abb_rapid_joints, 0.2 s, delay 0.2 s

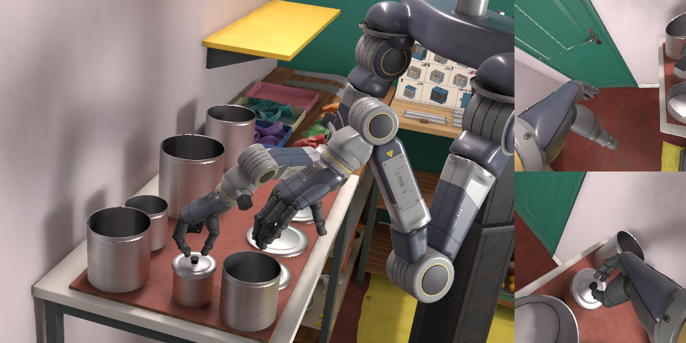R joints 1 21 -31 86 -17 -77 46, 535 -95 130, 2 0 -100, 96 -28 2, 21, tips 15 29 124, 24 65 125, 7 65 125, -10 40 66, -21 39 60. L joints 20 35 -21 121 12 -115 10, 459 202 338, 0 0 -100, -100 0 0, 96, tips 15 12 123, 21 -106 124, 4 -106 125, -13 -107 122, -28 -104 102. Torso joints 728. Base. Camera 896 1106 910, -34 -84 -42, -94 33 9
T_ROB_R: MoveAbsJ [1.4,20.7,-30.8,86.5,-16.7,-77.4,46.4], vmax, fine, tool0;
T_ROB_R: g_MoveTo 20.8;
T_ROB_R: Set_thumb [14.7,29.3,124.2];
T_ROB_R: Set_index [23.7,64.8,125.1];
T_ROB_R: Set_middle [6.5,65.4,125.0];
T_ROB_R: Set_ring [-10.0,40.3,66.2];
T_ROB_R: Set_little [-21.1,38.8,59.8];
T_ROB_L: MoveAbsJ [20.0,34.7,-20.5,120.8,12.2,-115.4,10.1], vmax, fine, tool0;
T_ROB_L: g_MoveTo 96.0;
T_ROB_L: Set_thumb [15.0,12.0,123.1];
T_ROB_L: Set_index [21.1,-105.7,124.2];
T_ROB_L: Set_middle [4.0,-106.2,125.3];
T_ROB_L: Set_ring [-12.6,-106.9,121.5];
T_ROB_L: Set_little [-28.2,-104.4,102.2];
Set_torso [728.5];
Set_base [0.0,0.0,0.0];

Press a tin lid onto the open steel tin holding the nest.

T_ROB_R: MoveAbsJ [1.3,21.0,-30.5,85.4,-16.2,-77.2,46.4], vmax, fine, tool0;
T_ROB_R: g_MoveTo 25.7;
T_ROB_R: Set_thumb [14.7,26.4,124.1];
T_ROB_R: Set_index [23.8,67.2,125.1];
T_ROB_R: Set_middle [6.6,67.5,125.0];
T_ROB_R: Set_ring [-10.2,40.6,65.9];
T_ROB_R: Set_little [-20.7,38.8,60.1];
Set_base [-0.1,0.0,0.0];
